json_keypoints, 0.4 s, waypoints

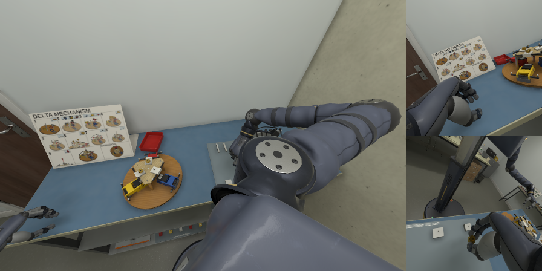R 159 -465 107, -1 0 -100, -2 100 0, 12, tips 15 33 124, 24 60 126, 6 60 125, -10 42 56, -22 42 51. L 612 143 101, -1 -47 -88, -68 65 -34, 20, tips 15 -30 124, 21 -64 126, 4 -64 125, -12 -65 122, -27 -67 110. Base. Head -55 46. Camera 96 -67 662, 40 -57 -72, -82 -57 0
{"right": {"points": [160.4, -464.1, 227.0, 159.7, -480.5, 107.1, 159.2, -448.7, 107.0], "thumb": [14.8, 33.4, 124.2], "index": [23.6, 60.5, 125.5], "middle": [5.8, 59.9, 125.4], "ring": [-10.4, 42.2, 56.1], "little": [-21.8, 41.8, 50.7]}, "left": {"points": [613.1, 199.4, 207.0, 599.0, 156.3, 94.2, 626.0, 130.3, 107.7], "thumb": [15.1, -29.6, 124.4], "index": [21.0, -64.4, 125.6], "middle": [4.1, -64.4, 125.0], "ring": [-12.5, -64.7, 121.7], "little": [-27.5, -66.8, 109.6]}, "base": [0.0, 0.0, 0.000], "head": [-0.968, 0.798]}

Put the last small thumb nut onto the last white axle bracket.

{"right": {"points": [275.7, -366.1, 250.1, 279.7, -375.2, 130.1, 271.3, -356.8, 130.1], "thumb": [16.9, 47.9, 119.1], "index": [22.0, 51.8, 122.7], "middle": [5.6, 53.2, 122.8], "ring": [-10.6, 42.4, 55.9], "little": [-21.3, 41.4, 51.5]}, "left": {"points": [613.2, 199.5, 207.0, 599.2, 156.2, 94.2, 625.9, 130.5, 107.6], "thumb": [15.1, -29.7, 124.4], "index": [20.9, -64.1, 125.6], "middle": [4.1, -64.0, 125.2], "ring": [-12.5, -65.3, 121.7], "little": [-27.4, -67.5, 109.5]}}
